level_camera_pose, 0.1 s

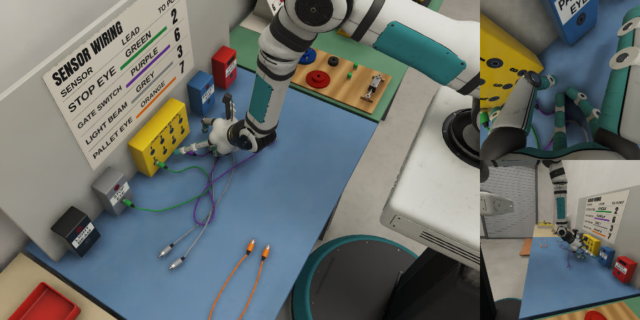R -94 930 741, -52 67 53, 56 73 -39, 22, tips 0 -19 147, 112 -37 130, 11 15 146, -11 15 146, -113 -36 129. Base. Camera 958, -1 82 58, 100 1 0
R477733435448567553556573461022t500500500i500500500m500500500r500500500l500500500 B500500500

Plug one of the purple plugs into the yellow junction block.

R477733436448567553556574461022r500501500
